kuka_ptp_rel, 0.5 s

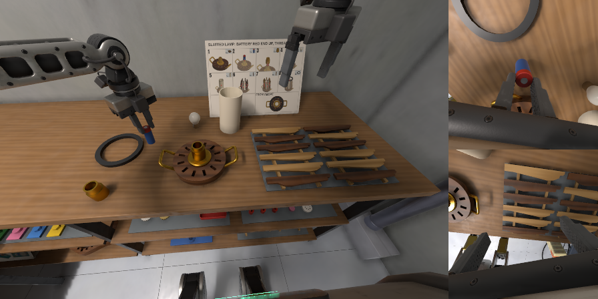R joints 113 43 -90 85 -74 107 -154, 473 -230 272, 0 0 -100, 33 -94 0, 110. L joints 101 38 -104 82 -81 84 -87, 518 209 111, 0 0 -100, 76 -65 0, 25. Torso joints 411. Base. Head -5 48. Camera 119 -7 423, 67 -6 -74, -9 -100 0

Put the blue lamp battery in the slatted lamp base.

R: PTP_REL {A1 -0.16, A2 0.02, A3 -0.08, A4 0.09, A5 -0.09, A6 -0.19, A7 0.01}
L: PTP_REL {A1 6.81, A2 -4.94, A3 1.96, A4 5.06, A5 5.32, A6 4.28, A7 21.34}
L: GRIP(0.3)
SET_torso({t1 1.6})
